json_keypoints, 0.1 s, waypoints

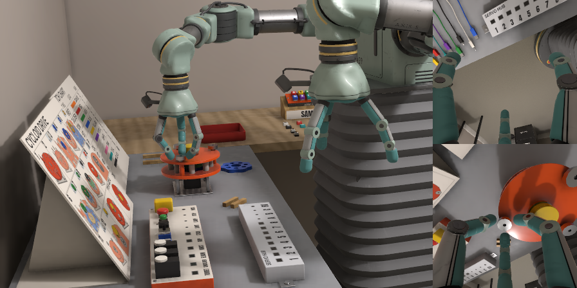R 563 -10 108, 0 0 -100, -96 -26 0, 32, tips 0 -24 146, 21 12 146, -20 12 146. L 378 509 209, 0 0 -100, 0 -100 0, 142, tips 0 82 147, 71 -41 147, -71 -41 147. Base. Camera 780 1525 494, -19 -95 -23, -98 21 -6
{"right": {"points": [563.1, -9.4, 227.9, 587.9, -3.0, 107.8, 537.8, -16.7, 108.0], "thumb": [0.0, -24.2, 146.3], "index": [21.1, 12.3, 146.4], "middle": [-20.3, 11.7, 146.3]}, "left": {"points": [378.3, 509.1, 328.9, 378.2, 427.9, 209.0, 378.1, 590.0, 208.8], "thumb": [0.0, 82.0, 146.6], "index": [71.1, -41.0, 146.5], "middle": [-71.1, -41.0, 146.5]}, "base": [0.0, 0.0, 0.000]}

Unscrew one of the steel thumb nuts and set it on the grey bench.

{"right": {"points": [564.1, -9.9, 227.7, 584.2, -25.9, 107.6, 542.8, 5.6, 107.8], "thumb": [0.0, -23.7, 146.4], "index": [20.9, 11.7, 146.5], "middle": [-20.6, 11.8, 146.5]}, "left": {"points": [378.2, 509.1, 328.8, 378.2, 428.0, 208.9, 378.0, 590.1, 208.8]}, "base": [-0.7, -0.3, 0.000]}
